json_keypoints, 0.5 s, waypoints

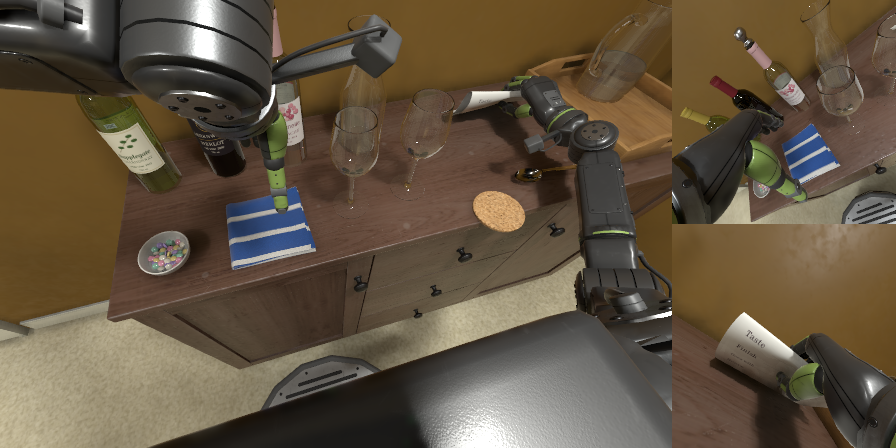R 578 -576 57, 75 1 -66, 66 0 75, 0, tips 16 46 121, 21 59 124, 4 60 124, -12 58 121, -27 60 109. L 361 -17 210, 0 0 -100, -100 0 0, 96, tips 15 12 123, 21 -106 124, 4 -106 125, -13 -107 122, -28 -104 102. Camera 89 -22 473, 53 -15 -83, -28 -96 0
{"right": {"points": [488.3, -576.9, 136.7, 571.7, -575.5, 49.9, 584.9, -575.5, 64.9], "thumb": [16.5, 45.8, 120.7], "index": [21.0, 58.8, 124.4], "middle": [4.3, 59.8, 123.7], "ring": [-12.0, 58.0, 121.2], "little": [-27.4, 59.9, 109.4]}, "left": {"points": [361.0, -17.0, 330.0, 302.9, -17.0, 210.1, 418.9, -16.8, 209.9], "thumb": [15.0, 12.0, 123.1], "index": [21.1, -105.6, 124.2], "middle": [4.0, -106.2, 125.3], "ring": [-12.6, -106.9, 121.5], "little": [-28.2, -104.4, 102.2]}}

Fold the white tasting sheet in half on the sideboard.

{"right": {"points": [481.1, -577.1, 133.7, 549.0, -576.5, 29.6, 592.1, -576.0, 77.9], "thumb": [14.7, 15.9, 124.3], "index": [21.1, 77.2, 125.6], "middle": [4.3, 77.4, 125.6], "ring": [-12.5, 76.6, 121.6], "little": [-27.7, 79.3, 109.6]}, "left": {"points": [361.1, -16.9, 329.9, 303.0, -17.1, 210.0, 419.0, -16.9, 209.9]}}
